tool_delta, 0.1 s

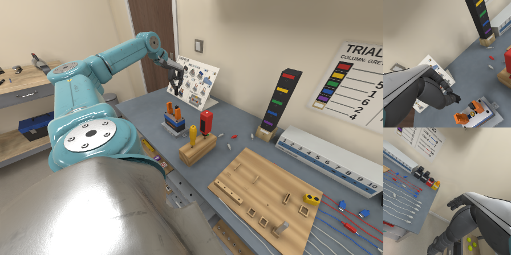R 501 179 -319, 0 100 0, 87 0 49, 96, tips 15 -12 123, 21 106 124, 4 106 125. L -71 306 666, 0 100 0, -73 0 -68, 1, tips 16 -34 124, 17 -55 125, 7 -45 63. Base. Head 61 40. Camera 583, 0 65 76, 100 0 0

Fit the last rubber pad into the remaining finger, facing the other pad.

R500500500t500500500 L465508520500499500499t501491497i501510497m500500500
